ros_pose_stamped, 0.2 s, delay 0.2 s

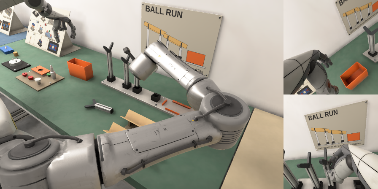R 686 6 938, 20 69 -69, 98 -20 9, 12, tips 16 37 133, 24 67 135, 6 64 135, -11 47 60. L 610 427 1014, 0 0 -100, -100 -2 0, 69, tips 12 -8 134, 25 -94 135, 7 -94 135, -11 -44 71. Base. Camera 41 -498 1387, 65 49 -58, 61 -79 1
right_pose: {position: {x: 0.6861, y: 0.0055, z: 0.9381}, orientation: {x: -0.701, y: -0.595, z: -0.328, w: 0.215}}
right_gripper: {position: 0.0120}
right_thumb: {thumb_x: 0.0164, thumb_y: 0.0371, thumb_z: 0.1330}
right_index: {index_x: 0.0236, index_y: 0.0665, index_z: 0.1353}
right_middle: {middle_x: 0.0065, middle_y: 0.0641, middle_z: 0.1346}
right_ring: {ring_x: -0.0110, ring_y: 0.0467, ring_z: 0.0605}
left_pose: {position: {x: 0.6100, y: 0.4270, z: 1.0136}, orientation: {x: 0.715, y: -0.699, z: -0.003, w: 0.000}}
left_gripper: {position: 0.0691}
left_thumb: {thumb_x: 0.0117, thumb_y: -0.0084, thumb_z: 0.1336}
left_index: {index_x: 0.0253, index_y: -0.0937, index_z: 0.1352}
left_middle: {middle_x: 0.0073, middle_y: -0.0936, middle_z: 0.1349}
left_ring: {ring_x: -0.0107, ring_y: -0.0438, ring_z: 0.0712}
base: {forward: 0.0000, left: 0.0000, turn_left: 0.000}

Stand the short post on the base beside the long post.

right_pose: {position: {x: 0.6860, y: 0.0051, z: 0.9263}, orientation: {x: -0.701, y: -0.595, z: -0.328, w: 0.215}}
right_gripper: {position: 0.0000}
right_thumb: {thumb_x: 0.0109, thumb_y: 0.0681, thumb_z: 0.1190}
right_index: {index_x: 0.0224, index_y: 0.0459, index_z: 0.1269}
right_middle: {middle_x: 0.0055, middle_y: 0.0481, middle_z: 0.1257}
left_pose: {position: {x: 0.6099, y: 0.4269, z: 1.0137}, orientation: {x: 0.715, y: -0.699, z: -0.003, w: 0.000}}
left_gripper: {position: 0.0690}
left_thumb: {thumb_x: 0.0120, thumb_y: -0.0081, thumb_z: 0.1336}
left_index: {index_x: 0.0253, index_y: -0.0939, index_z: 0.1352}
left_middle: {middle_x: 0.0072, middle_y: -0.0937, middle_z: 0.1349}
left_ring: {ring_x: -0.0107, ring_y: -0.0438, ring_z: 0.0713}
base: {forward: 0.0000, left: -0.0001, turn_left: 0.000}
